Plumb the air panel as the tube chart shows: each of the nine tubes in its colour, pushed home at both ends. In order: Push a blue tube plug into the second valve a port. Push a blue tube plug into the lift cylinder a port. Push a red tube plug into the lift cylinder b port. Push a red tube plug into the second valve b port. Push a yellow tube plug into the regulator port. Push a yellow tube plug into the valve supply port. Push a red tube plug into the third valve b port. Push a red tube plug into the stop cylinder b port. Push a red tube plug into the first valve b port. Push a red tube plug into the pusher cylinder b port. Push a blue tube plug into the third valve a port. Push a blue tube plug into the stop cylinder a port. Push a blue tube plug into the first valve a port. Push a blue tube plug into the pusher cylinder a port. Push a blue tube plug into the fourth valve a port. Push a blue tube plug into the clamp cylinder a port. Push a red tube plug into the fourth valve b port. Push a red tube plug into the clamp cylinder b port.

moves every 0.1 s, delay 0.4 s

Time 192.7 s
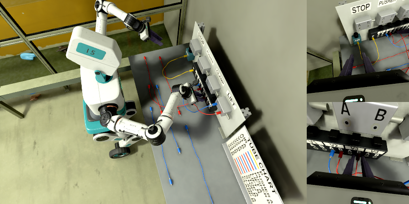C564 R569793398565574519528499404025e493735317 L504756489567574508511501401033e408728537

R459479503500481501500 L498501508
R458489508500481501504 L499500502
R459498512500481501500
R459506517499481501503
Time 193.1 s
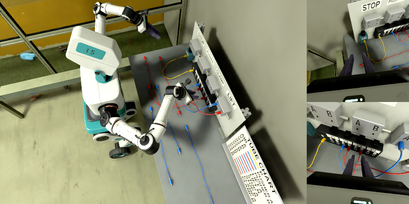C564 R555777396560573533549499413025e483734304 L500756503567574507510500401033e402737541

R459511520499481501500
R459514521500481501500e498506494
R459516521501481500500e499505497
R459516521500481500500
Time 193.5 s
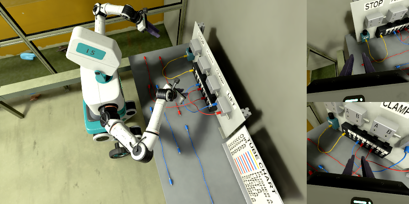C564 R539773399549574546569499428029e479737299 L500756504567574508510501401033e401737541

R459515520500481501504
R460516520500481501500
R460516520500481501503
R461517519501481501504
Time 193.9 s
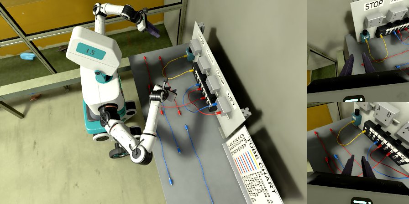C564 R518780409532574559589499454029e479740297 L500756504567574508511501401033e401737541

R463519518501481500500e511504509
R468522515500481500500e513505511
R475526512500482500500e514510511
R484526508500485501500e512512508
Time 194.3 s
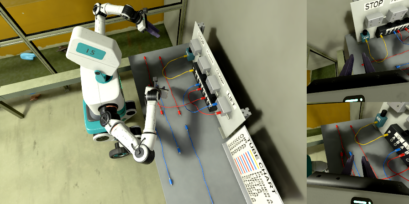C564 R500787418513574566598499481033e483742300 L500756504567574508511501401033e401737541

R492520503500490501500
R498512501500495500500
R499505500
R500501500500500500504
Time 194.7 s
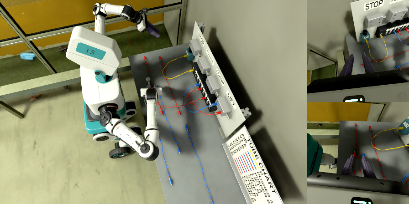C564 R487797424495574567600499509032e489745305 L500756504567574508511501401033e401737541

hold
hold
R500500500500500500497
hold
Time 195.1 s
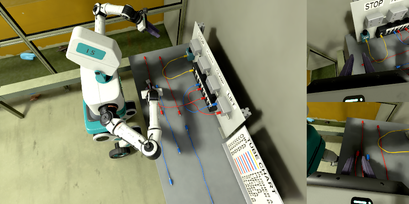C564 R486802425490574567599499516032e490747305 L500756504567574508511501401033e401737541

hold
R498506505500499500494
R496512511500499500493
R495517515500499500500
R494519517500498500500
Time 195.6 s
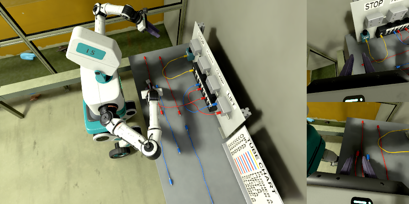C564 R486802425490574567599499516036e490747305 L500756504567574508511501401033e401737541

R495517515
R496514512
R498509509
R499506505500500500503
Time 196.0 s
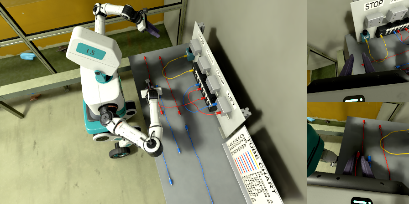C564 R485806429489574566599499517027e493748310 L500756504567574508511501401033e401737541

R500503502
hold
hold
R499502501500500500474
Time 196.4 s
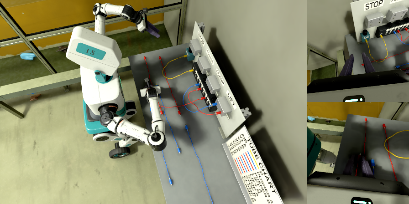C564 R483813435488574566598500518026e498749317 L500756504567574508511501401033e401737541

hold
hold
hold
hold
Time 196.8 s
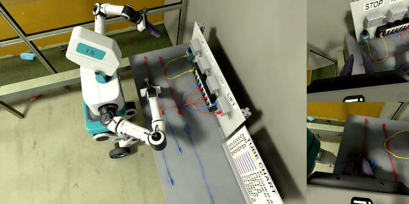C564 R482813435488574566598499518029e498749317 L500756504567574508511501401033e401737541

hold
hold
hold
R501495500500503501500
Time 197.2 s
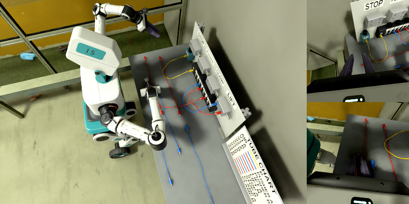C564 R482813435488574567598499518013e498749317 L500756504567574508511501401033e401737541

R503487501500507502500 L500501500
R509475505500512502500e495479502 L498503499500497500500
R515468508499516503500 L495506498500493500500
R521467510500518503500 L491511496500489500500
R526470511501518503500 L488515495500485500500
R526475511501516503500 L488514495500485500500
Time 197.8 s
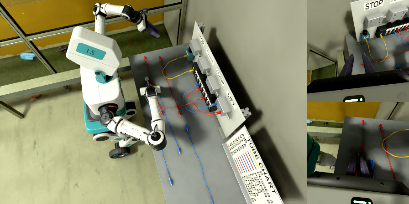C564 R484807436493574567600502508013e497744317 L500756504567574509512501401033e401737541

R523480509500513503500 L490512496500487500500e510492496
R513488506500508501500 L494507498500492500500
L498503499
R500500500
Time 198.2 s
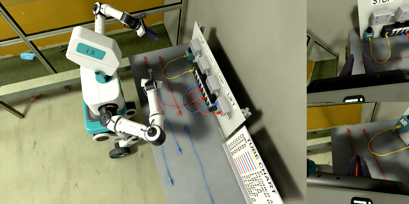C564 R495794440507574567598507481013e495735321 L495762502564574522532501405033e403734540

hold
R501500500 L500500499500500501500
R507495503500504501500 L497504498500496501500
R516488506501509502500 L494508497500492500500
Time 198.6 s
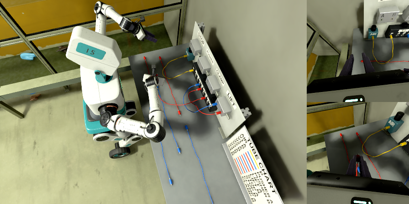C564 R498791442512574566596508474013e495733323 L493764501562574527539501408033e405733539

R524480511501513502500 L490513496500488500500
R530475514501516503500e497481518 L487516495500484500500
R532473515502518503500 L485517494500482500500
R533473514502519502500 L485517494500482500500
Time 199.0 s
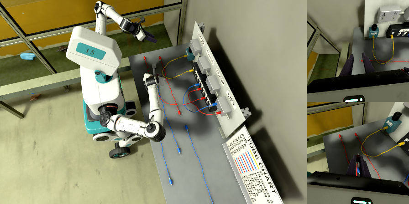C564 R500790443514574566595509470013e495732324 L492765500560574529543501410033e406732539

R533472513502519502500 L486518494500483501500
R533473513503518502500 L486518494500483501500
R533473513503518502500 L485518494500482500500e521481478
R533473513503519502500 L485517494500482500500e520483477
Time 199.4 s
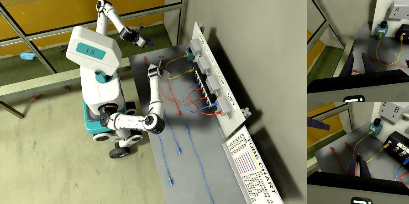C564 R515777449528574562582515445013e493724333 L486773497550574545566501425033e414723533

R532474514503519502500 L485518493500483500500e522486478
R532477514503518501500 L485521493499483500500
R532484514503518500500 L485523493499482500500
R530492514504518500500 L486525494500483500500
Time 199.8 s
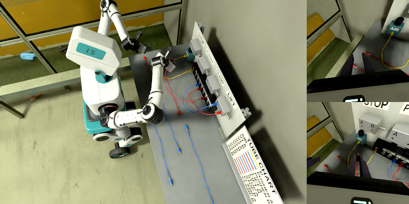C564 R527767454540573556566520427013e492719341 L480780495538574556582501442033e422716526

R527502514504517501500 L487529495500485501500
R523510512503515501500 L489531495499487501500
R516511509502511500500 L494525497499492500500
R509508505501506499500 L497516498499497500500
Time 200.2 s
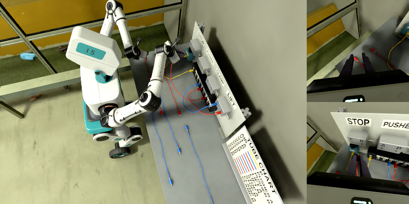C564 R542758461553572544539526412014e489715359 L473791491520573565595501469033e436712513

R503504502501503499500 L499507499
L500502500
R500500500
L500500500500500500500
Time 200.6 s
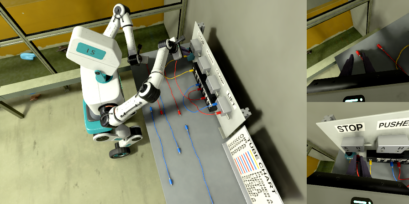C564 R549762465560571537523529407014e489717369 L470802490511574567598501482033e445715508

R501501500
R506501501500499501500
R511502501
R513502502
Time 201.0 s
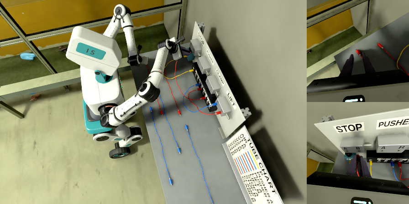C564 R549763466560571537522529407014e488717369 L470802490511574566598501482033e445715509

R512501503
R512500503
R513501503
R512501503
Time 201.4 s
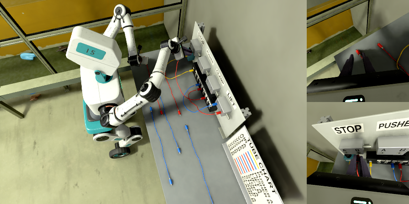C564 R553763466559571537523529407014e490719371 L470802490511574566598501482033e445715509

R508501502
R504501501e497496499
R499501499
hold
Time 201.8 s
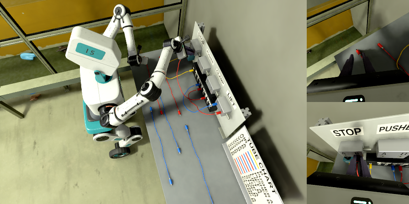C564 R555763467558573537523529407013e491721373 L469802489511574567598501482033e445715509

hold
hold
L502507505500498500500
L505515511500496499497e505506503
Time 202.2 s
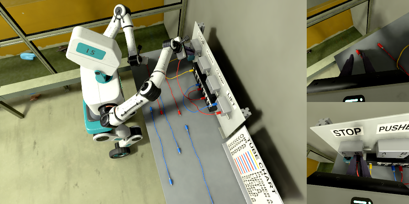C564 R555763467560571537523530407013e490719372 L470802490511574566598501482033e445715509

L506520515500496499507e505509505
L505520516
L504517514500499500500
L502513511
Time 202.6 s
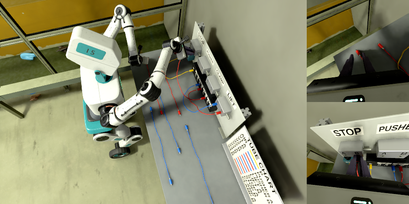C564 R555763467560571537523529407013e490719372 L470804491510574567599501484033e445716509

L501509508
L501506505
R499501499499500500514 L501504503500500500469
R499501499499500501512
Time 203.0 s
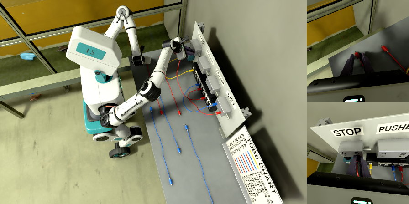C564 R555763467560571537523529407013e490719372 L472813498508574567599501488030e447721513

hold
hold
R500499501
L501504502
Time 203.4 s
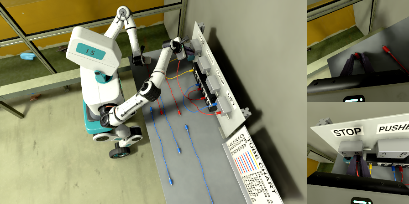C564 R555763467560571538524529407013e490719372 L472814499508574567599501488031e447722513

hold
hold
hold
hold
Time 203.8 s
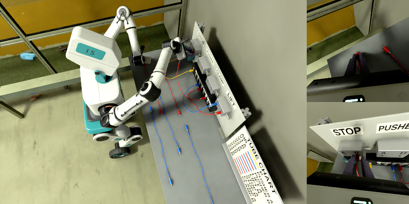C564 R555763466559572537523529407025e490719372 L472814499508574567599501487014e447722514

hold
R501501502
hold
R501501502
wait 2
R495494497
R489487493
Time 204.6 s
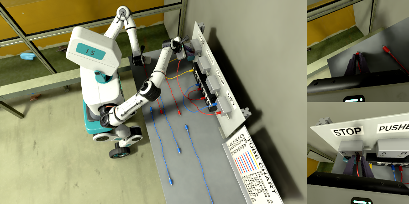C564 R555763467559572537523529407025e490719372 L472814499508574567599501488014e447722514

R482478485
R476473476499500500500 L501502502
R476475467498500500500 L502495501500502500500
R479482460496499500505 L505485498500505500500
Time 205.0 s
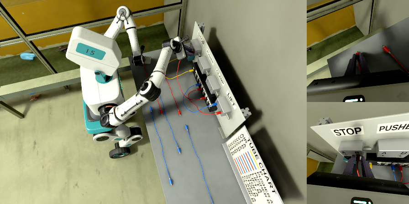C564 R553761466559571537523529407025e489717370 L472814499508574567599501488014e447722514

R485490453496498499500 L513471488500509500500
R490496451496498499500 L521464479500512500500
R495501455495498500500 L525469476501511500500
R497504463495498500500 L524479478500509500500e503489484
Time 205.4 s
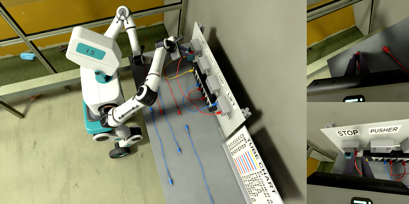C564 R545752456560571537524528407025e485711360 L473813500508574567599501486014e446721514

R499504479 L515490487500505500500
R500502493 L505497495500502499500
hold
R500500500
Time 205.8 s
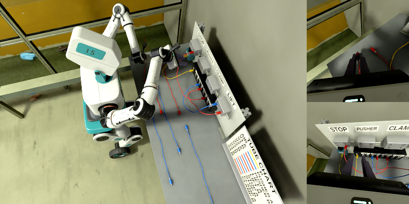C564 R540749434560572534528521406030e482709337 L482799491520574565595501470014e444714509

R500500499500501500503
hold
hold
R500500500500500500495
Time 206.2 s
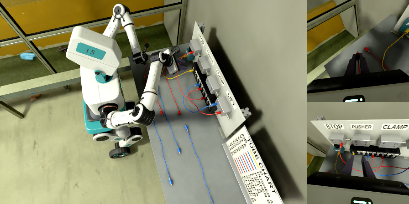C564 R540749430560573533528520406030e482709336 L485797489522574564594501467014e444714509

hold
hold
R500500500500500500504
R500500499
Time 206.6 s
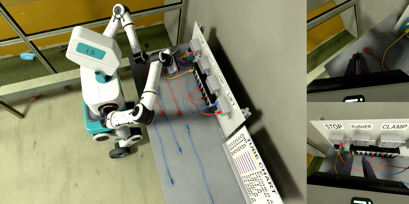C564 R540749430560573533527520406033e482709336 L485797489522574564594501467014e444714509

hold
R500499499
hold
R500500500
hold
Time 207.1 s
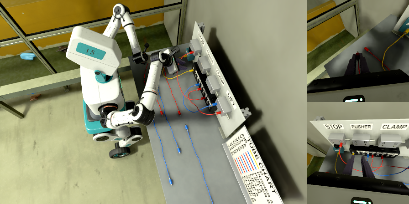C564 R540749430560573533527520406027e482709336 L485797489522574564594501467014e444714509

R499501494499499500500 L504497496500501500500
R498502484e495501486 L512492489500504500500
R497503470498499499505e492503475 L521486480500507500500
R496504457496498499500e491508464 L530480472500510500500
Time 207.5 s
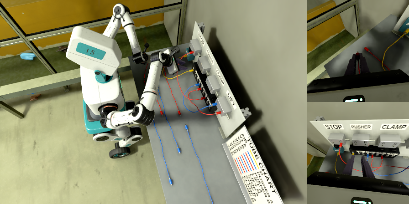C564 R540749430560573533527520406027e482709336 L485797489522574564594501467014e444714509

R496504450495498499503e489512459 L535477468500512500500
R496504449495498499500e487514459 L535476466500513500500
R495504449495498499500e486517461 L535476466500513499500
R495504449495498499500e485520462 L535477466500513499500
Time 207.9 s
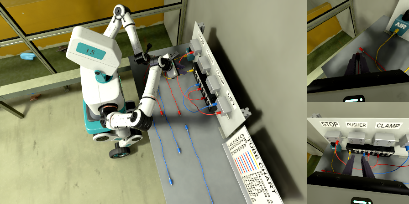C564 R539750417560573531530516406032e479711325 L494791481528574561591501458014e446712503

R495505449495498499500e484522464 L536477466500513499500
R495505451495498499500e483524467 L536477466500512499500
R495505453495498499503e483525470 L536477466500512499500
R496505455496499499500e485527474 L536477465500513499500
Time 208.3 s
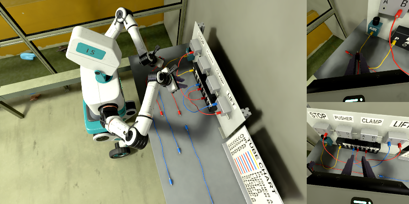C564 R538752397561574529533510406030e475716311 L508782468537574556582501443014e449711497

R497504463496499499500e491526480 L536477466499513499500
R498503475e496519488 L536477466499513499500
R499501486e498509495 L536481468500513499500
L535487469500513499500
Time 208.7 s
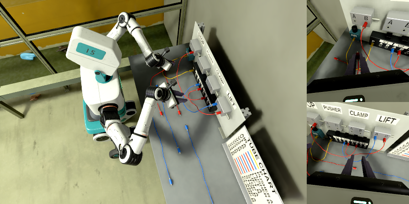C564 R536754373562574526536502407033e466731292 L526770452548574547569502427014e455711484

R501500499499500500500 L531498475500512499500
L525515484500511499500
R500500501 L518527493500509499500
L512531499500507499500
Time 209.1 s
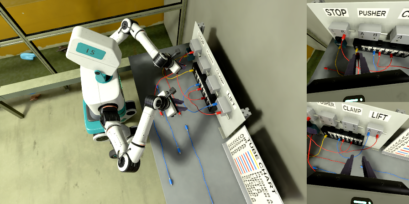C564 R535755366563574525537500407033e465737288 L540763439555574538555502417014e459713476

L509531501499506499500
L507531502499505500500
L507531502500505500500
L508531501500505500500
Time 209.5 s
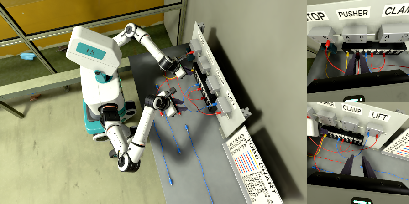C564 R536755366563574524537499407033e465736288 L551770433561574530542502409014e464719473

L508531501500505500500
L508529502500505500500
L506524502500504500500
L503517501500503500500
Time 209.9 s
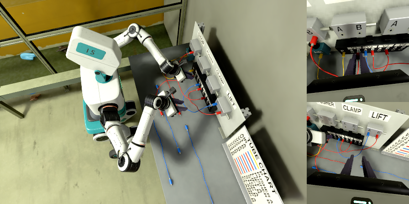C564 R536754366563574524537499407033e465736288 L555785434564573523534501406014e467726479

L502509500500502500500
hold
L500501500
hold
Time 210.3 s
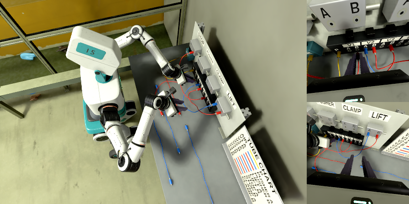C564 R536754366563574524537499407033e465736288 L557796435565573520528501404014e470731481

hold
L503500501
L507500502500500501500
L510500503
L512500503
L512500503
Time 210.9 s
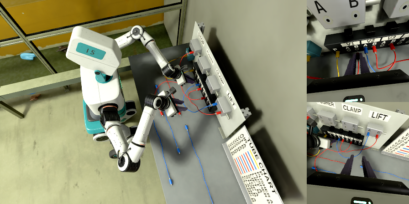C564 R536754366563574524537499407033e465736288 L558797435565573519527501404014e470732481

L512500503
L511501503
L507501502
L503500501500500498500
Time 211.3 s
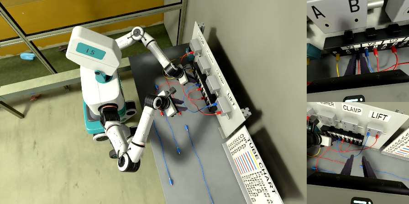C564 R535754366563574524537499407033e465736288 L561797436564574519527501404014e471733480

L498500500e497494501
hold
L498500500
hold
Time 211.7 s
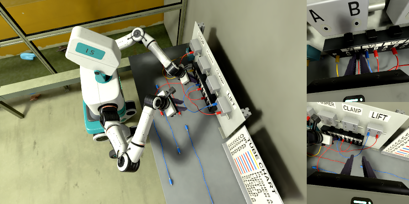C564 R535754366563574524537499407033e465736288 L562797436563575519527501404013e471734480

hold
L498500499500500500514
L498500500500500500511
hold
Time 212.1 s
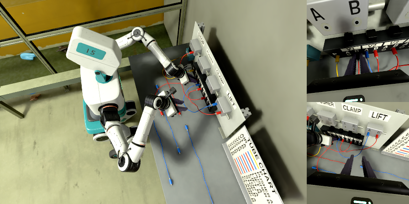C564 R536754366563574524537499407033e465736288 L562797436565574519527501404013e471733480

hold
R501501494 L497496499500501500500
R503501485 L491490497500503500500
R504501474 L482480495500507500500
R506501466501500500500 L474470492500511501500
